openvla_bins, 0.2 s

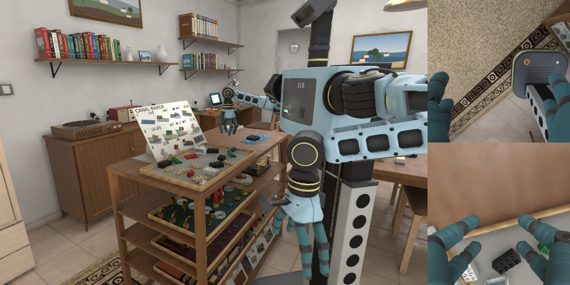R 81 -62 1383, 1 96 28, 64 21 -73, 44, tips 18 -30 131, 19 30 131, -19 30 131, -19 -30 131. L 181 225 518, 2 96 27, -20 -26 94, 112, tips 19 66 131, 19 -66 131, -19 -66 131, -19 66 131. Base. Camera 421, -2 -96 -27

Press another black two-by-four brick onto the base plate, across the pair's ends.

117 134 116 128 102 120 100 128 128 128 128 128 128 128 128 128 128 128 128 128 128 128 128 128 128 255 128 128 128 128 128 128 128 128 128 128 128 128 128 128 128
